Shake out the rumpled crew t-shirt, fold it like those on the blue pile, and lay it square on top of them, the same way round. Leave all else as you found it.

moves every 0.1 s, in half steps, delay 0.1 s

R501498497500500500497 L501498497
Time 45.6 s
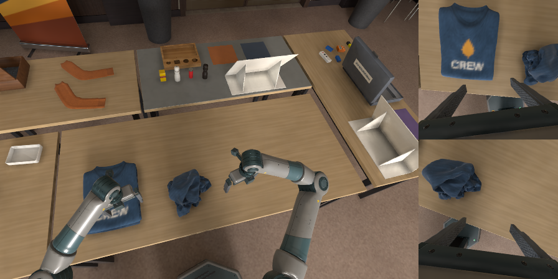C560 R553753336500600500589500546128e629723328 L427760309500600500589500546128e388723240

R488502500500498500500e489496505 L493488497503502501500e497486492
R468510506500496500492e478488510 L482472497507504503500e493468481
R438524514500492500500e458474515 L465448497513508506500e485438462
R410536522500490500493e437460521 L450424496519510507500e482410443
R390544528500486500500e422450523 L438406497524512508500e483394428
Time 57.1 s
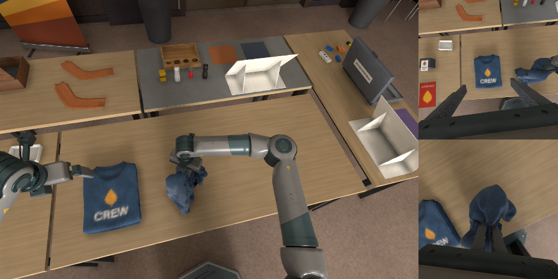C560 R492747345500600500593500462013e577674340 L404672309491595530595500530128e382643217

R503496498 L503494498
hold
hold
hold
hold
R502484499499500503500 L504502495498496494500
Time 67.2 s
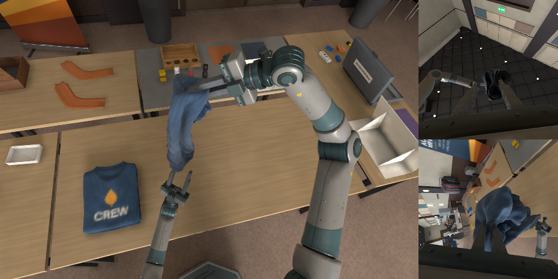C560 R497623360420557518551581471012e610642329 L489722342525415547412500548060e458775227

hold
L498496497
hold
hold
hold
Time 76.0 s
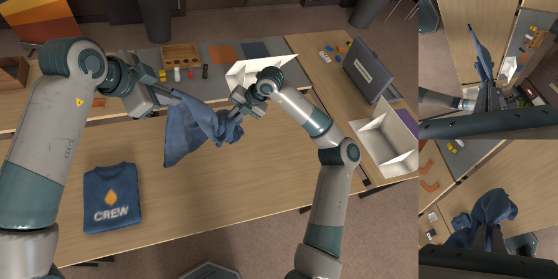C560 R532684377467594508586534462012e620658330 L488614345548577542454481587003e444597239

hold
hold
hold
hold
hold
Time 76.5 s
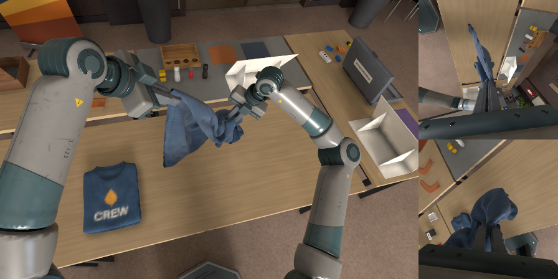C560 R532684377467594508586534463012e620658330 L488614345548577542454481587003e444597239

hold
hold
hold
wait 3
R500494496 L498492494
R500484496e497486502 L498482494e503492512
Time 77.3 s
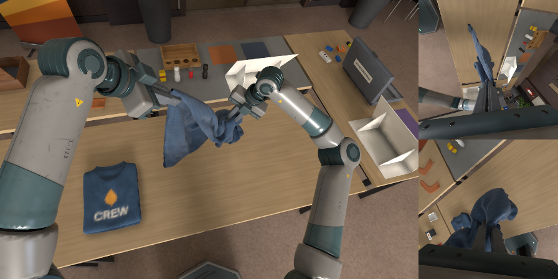C560 R532684377467594508586534463012e620658330 L488613344548577542454481587003e444597239

R498468497e497470502 L498468494e503476512
R498450497e494454502 L498452494e506462513
R500436496e492446503 L498436494e511458517
R500434496e492446503 L498434494e511456517
R500438496e492446503 L498438494e508454516
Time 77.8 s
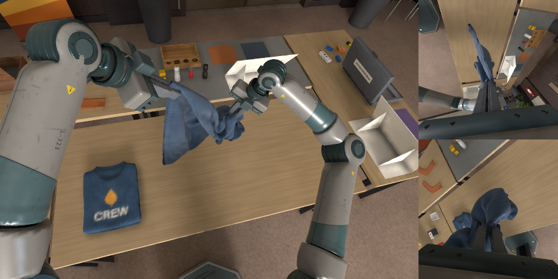C560 R532676377467594508586534463012e620651330 L488606344548577542454481587003e445592239

R500442496e492448503 L497444495e506454513
R498446497e495450503 L497446495e503454512
R498448497e495450503 L497448495e502454511
R500448496e497450502 L498448494e502454511
R500448496e497450502 L498446494e503454512
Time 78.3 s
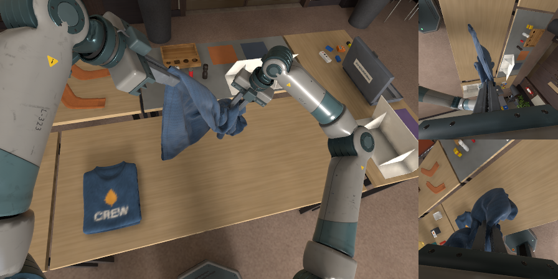C560 R532665377467594508586534463012e619641330 L488595345548577542454481587003e445582240

R500446496e497450502 L498446494e502454511
R500446496e495450503 L498446494e503454512
R500446496e495450503 L498446494e503454512
R500448496e495450503 L498446494e503454512
R500454496e497452502 L498452494e498454508
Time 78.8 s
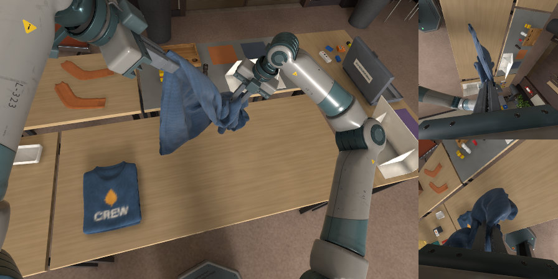C560 R532655377467594508586534463012e619631330 L488585344548577542454481587003e445572239

R500466496e499462503 L498466494e494460506
Le494476506
hold
R499494498
hold
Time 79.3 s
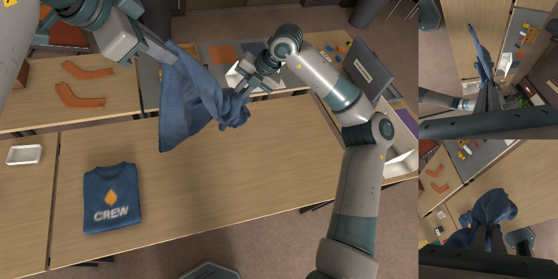C560 R532650377467594508586534463012e620624330 L488580344548577542454481587003e444564239

hold
hold
hold
hold
hold
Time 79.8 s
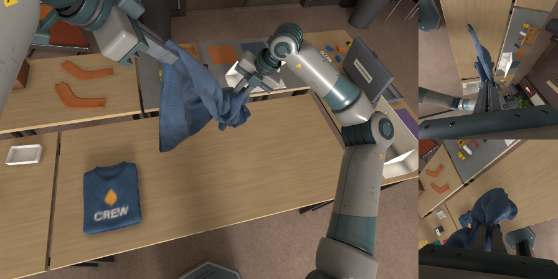C560 R532650377467594508586534463012e620624330 L488580344548577542454481587003e444564238

hold
hold
R500498496
hold
hold
hold
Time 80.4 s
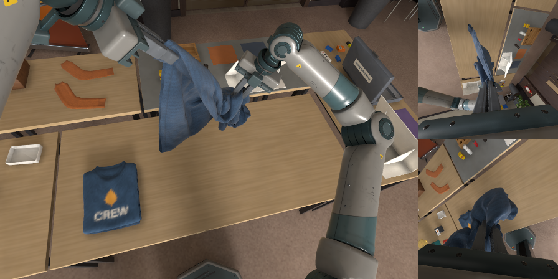C560 R532650377467594508586534463012e620624330 L488580345548577542454481587003e444564239

R500498496500500500540
R500498496500500500540
R500498496500500500540
R498496497500500500540
R498496497502500499540
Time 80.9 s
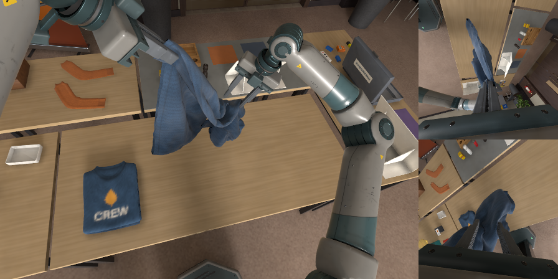C560 R532650377467594508586534462059e620624330 L488580344548577542454481587003e444564238

R497496495502500499512
R498498494
hold
hold
hold
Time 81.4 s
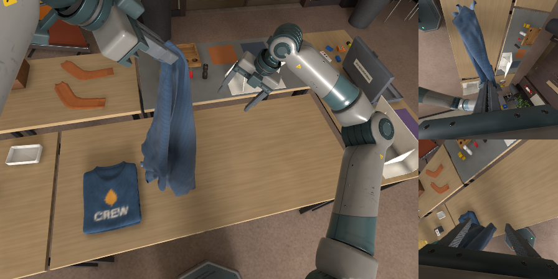C560 R532650377467594508587533463100e620624330 L488580344548577542454481587003e444564238

R502494499
R514482503
R530468509
R557458518
R574456524497502502500
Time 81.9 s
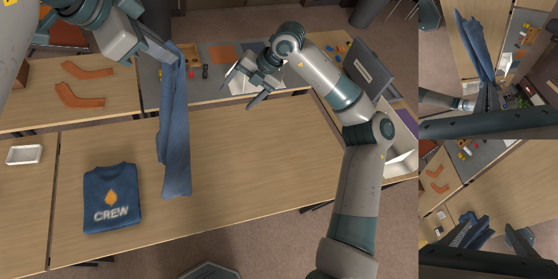C560 R534649378467594508587534463100e620623330 L488580345548577542454481587003e444564239

R567472516487504509500
R547494503477508517500
R529514493469510522500
R520524487466512524500
R519532485462512526500
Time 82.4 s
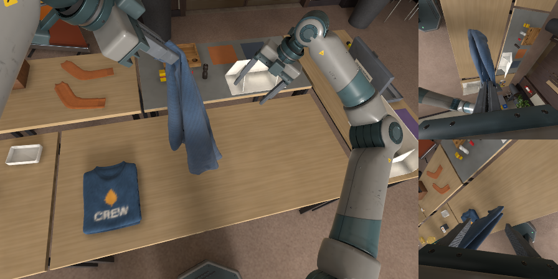C560 R546645381460592500583536456100e625624328 L489580344548577542454481587003e444564239

R521536484462512526500
R522538486462512526500
R522538486462512526500
R522538486462512526500
R522538486463512528500
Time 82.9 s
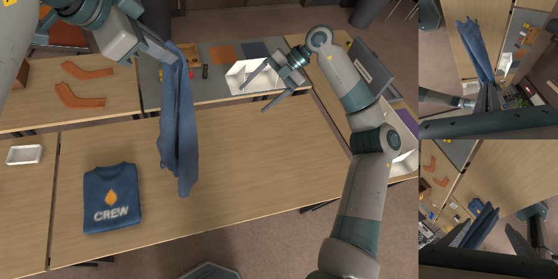C560 R550652380444581482572536441100e631633327 L488580344548577542454481587003e444564238

R522536486463512528500
R525538487462512526500e524546489
R525536487462512526500e525540487
R525536487462512526500
R522534486462512526500
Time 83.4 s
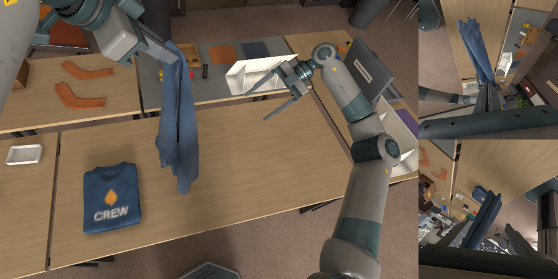C560 R555660378429562468560531426100e638643324 L488580345548577542454481587003e444564238

R523534488461512528500
R524534489462512526500
R525534491462512526500
R525534491462512526500
R525534491462512526500
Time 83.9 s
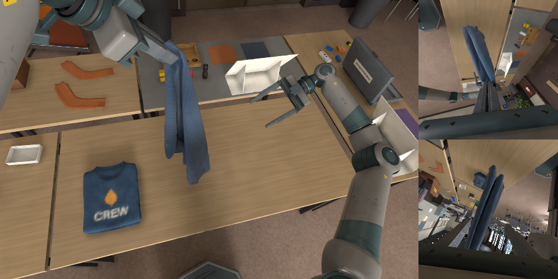C560 R560668376416539461549520415100e643651321 L488580344548577542454481587003e443563238

R525534491462512526500
R525534491462512526500
R523528492467512523500
R519520493474508519500
R513512494484506512500
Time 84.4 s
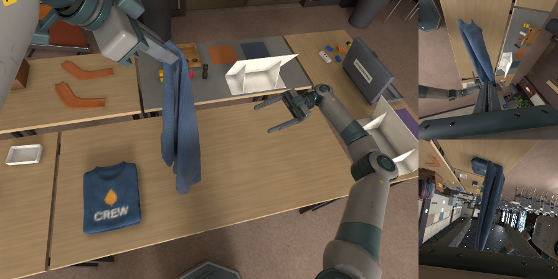C560 R565675376408513462539505408100e646660317 L488580344548577542454481587003e443563238

hold
hold
hold
hold
hold
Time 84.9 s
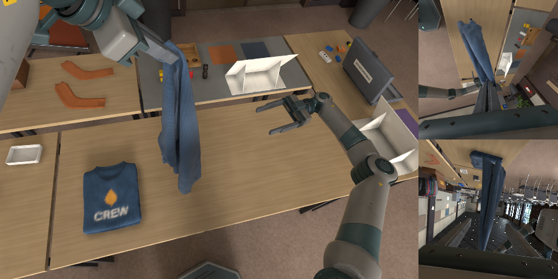C560 R567677375407505464536500407100e648663316 L488580344548577542454481587003e443563238

hold
hold
R496496493
R495496492
R495496492
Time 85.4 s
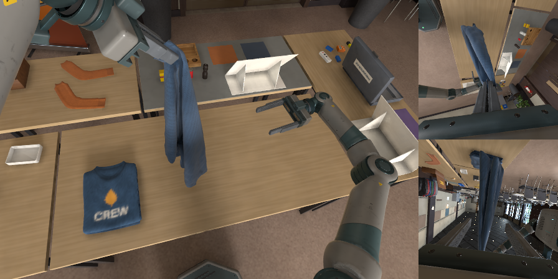C560 R567677375407505464536500407100e648663316 L488580344548577542454481587003e443563238

hold
hold
hold
hold
hold
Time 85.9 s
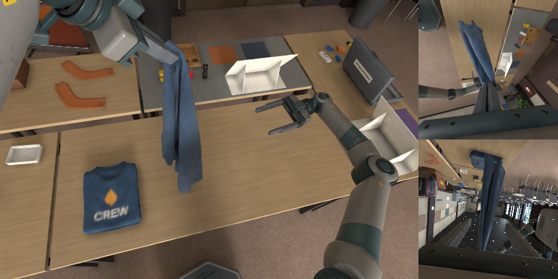C560 R566677375407505464536500407100e648663316 L488580344548577542454481587003e443563238

hold
hold
hold
hold
hold
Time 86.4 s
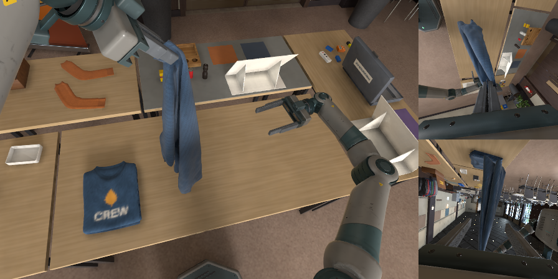C560 R566677375407505464536500407100e648663316 L488580344548577542454481587003e443563238

hold
hold
hold
hold
hold
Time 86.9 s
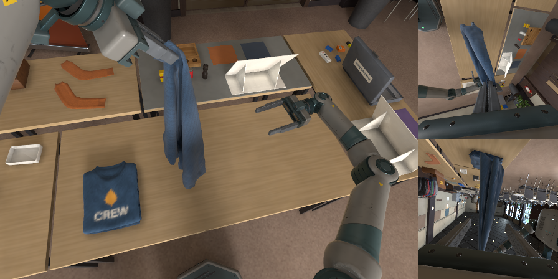C560 R566677375407505464536500407100e648663316 L488580344548577542454481587003e443563238

hold
hold
hold
hold
hold
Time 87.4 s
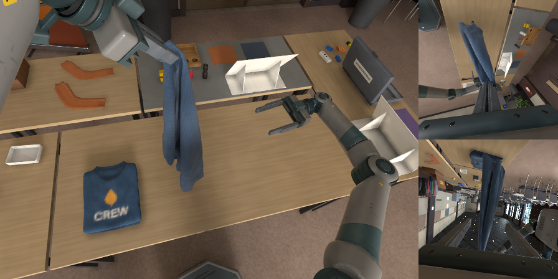C560 R566677375407505464536500407100e648663316 L488580344548577542454481587003e443563238

hold
hold
hold
hold
hold
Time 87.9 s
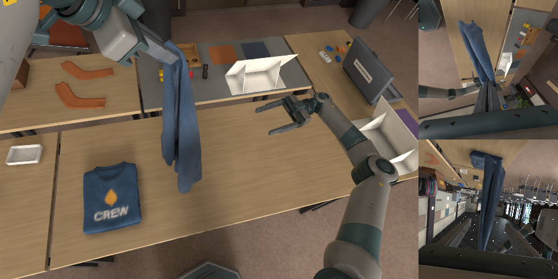C560 R566677375407505464536500407100e648663316 L488580344548577542454481587003e443563238

hold
hold
hold
hold
hold
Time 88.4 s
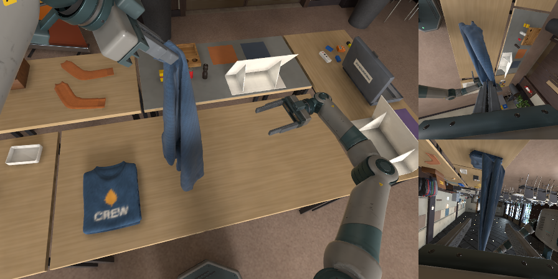C560 R566677375407505464536500407100e648663316 L488580344548577542454481587003e443563238

hold
hold
hold
hold
hold
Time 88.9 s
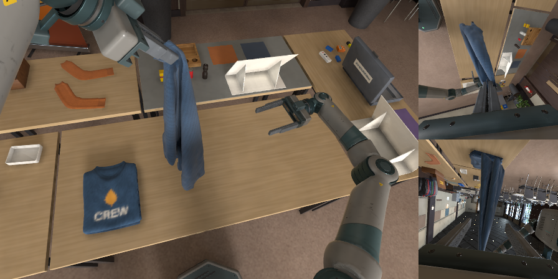C560 R566677375407505464536500407100e648663316 L488580344548577542454481587003e443563238

hold
hold
hold
hold
hold
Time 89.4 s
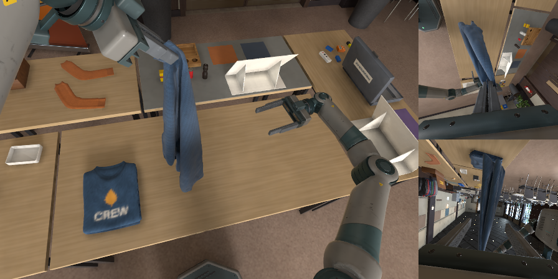C560 R566677375407505464536500407100e648663316 L488580344548577542454481587003e443563238

hold
hold
hold
hold
B502496496
B508486488
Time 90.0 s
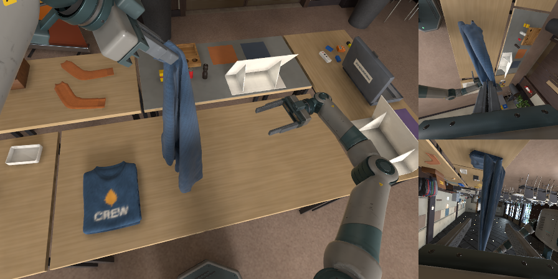C560 R566677375407505464536500407100e648663316 L488580344548577542454481587003e443563238

B515473478
B521462469
B525454462
B527450459
B527449458
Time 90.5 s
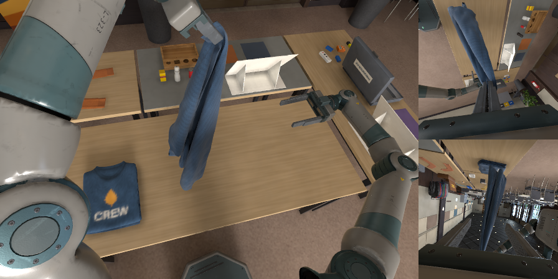C560 R597677388404505474526500403100e668663320 L517580366552577537464481591003e459564262

B525452460
B521459465
B516469473
B511480483
B505492493
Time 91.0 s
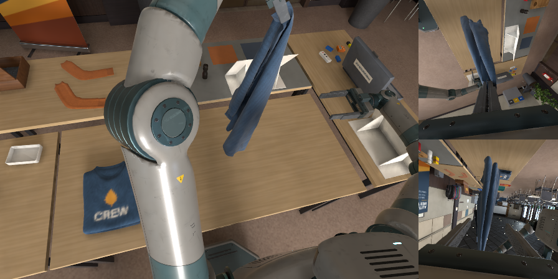C560 R638677398401505486514500401100e702662321 L556580387556577530476481595003e484563291

hold
hold
L496496493
hold
hold
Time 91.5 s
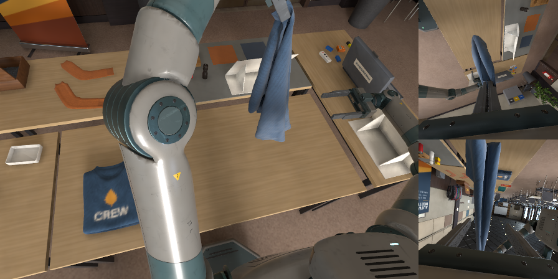C560 R638676398401505487513501401100e704663321 L554579387557577530476480595003e486563294

hold
hold
hold
hold
hold
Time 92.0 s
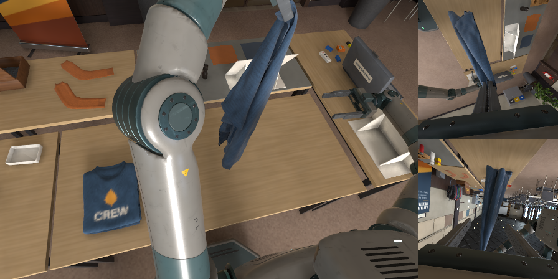C560 R639677399401505487513500401100e704663321 L556580388556577530476481595003e487563295

hold
hold
L501498497
hold
hold
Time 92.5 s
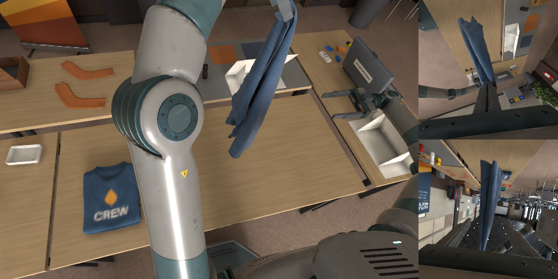C560 R639677399401505487513500401100e704663321 L556580388556577530476481595003e488563295

hold
hold
hold
hold
hold
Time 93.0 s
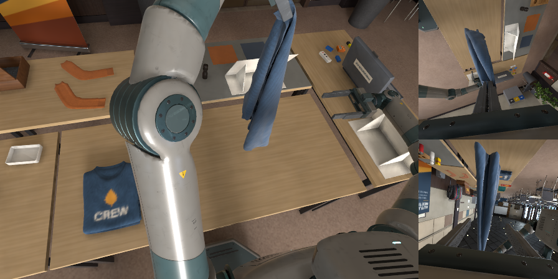C560 R639677398401505487513500401100e704663321 L556579387557577530476481595003e487563295

hold
hold
R497496495
hold
hold
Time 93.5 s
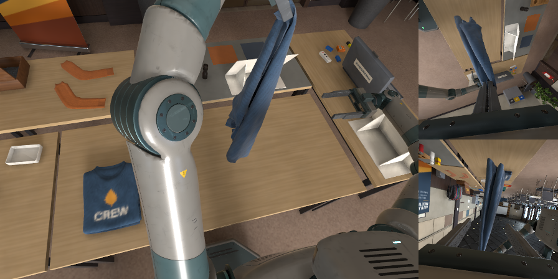C560 R639677398401505487513500401100e704663321 L556579387556577530476481595003e487563295

hold
R492500495 L494502494502504503500
R486504493 L487504494504510507500
R478510488 L477506491508516512500
R473514484500502500500 L469508489511522517500
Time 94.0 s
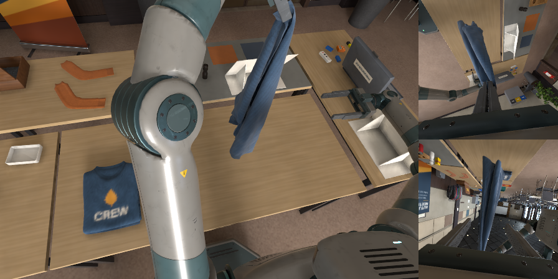C560 R638677398401505487513500401100e704663321 L555580387556578529479479596003e487564295

R468516483 L464510488511526521500
R465516482 L461510487512528523500
R464516485500502500500 L461510487512528523500
R464520485 L461510487512528523500
R464520485500502500500 L459508488512528523500
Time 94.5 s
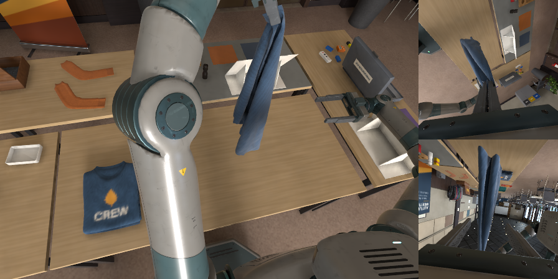C560 R632681396401505488512500401100e706664319 L548582386549583526500470595003e487565296

R464518485 L459508488512528523500
R465518482500502500500 L459508488511528524500
R465518482 L461510487511530524500
R463518483500502500500 L461508487512530523500
R463518483 L462508489512528523500
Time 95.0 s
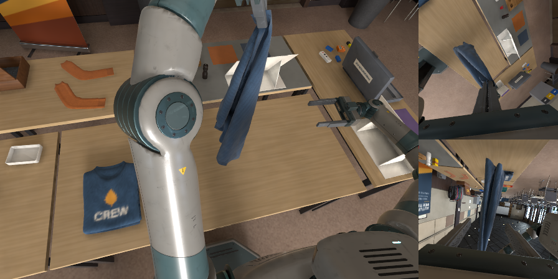C560 R625685393401505489511500401100e707665317 L541584384540588524524464590003e487565297

R463518483502502499500 L460508490512528523500
R463518483 L460510490512528523500
R463520483 L460510490512528523500
R463520483500502500500 L460510490512528523500e498496494
R463518483 L460508490512528523500
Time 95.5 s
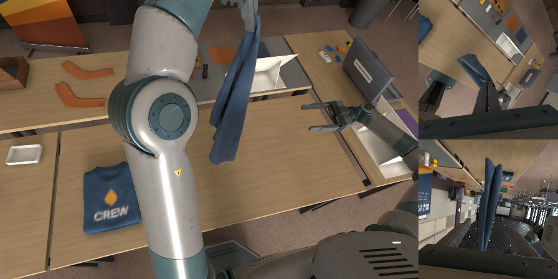C560 R618690391401505490510501401100e707667316 L534587383531592525546463580003e486564296

R463518483500502500500 L460508490512528523500
R463518483 L462508489512528523500
R463518483499502498500e497504502 L460510490512528523500
R462518481499502498500e497506502 L460508490512530523500
R463518483e497504502 L459508491512530523500
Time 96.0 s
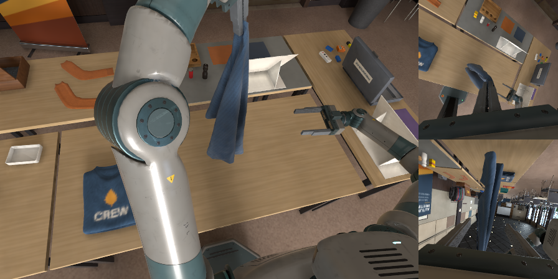C560 R611694388401505491509500400100e707669316 L526589382521594527566466566003e483563293

R463518483500502500500 L460506493512528523500
R464518485 L461508491512528523500
R464518485500502500500 L461508491512528523500
R464520485 L460508493512528523500
R464520485500502500500 L460506493512528523500
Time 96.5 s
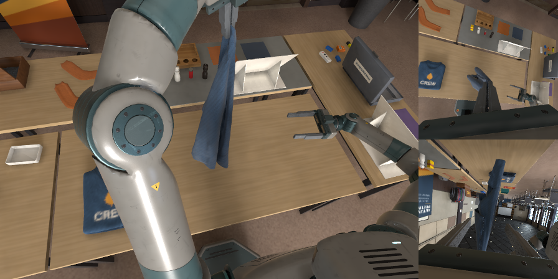C560 R604698385400505493507500400100e707670316 L519591382512594532583473549003e478561289

R464520485 L461506491512528523500
R466518484500502500500 L462506493512528523500
R466520484 L461506491512528523500e477496482
R466520484500502500500 L462506493512530523500e477496482
R464520485 L462506493512530523500
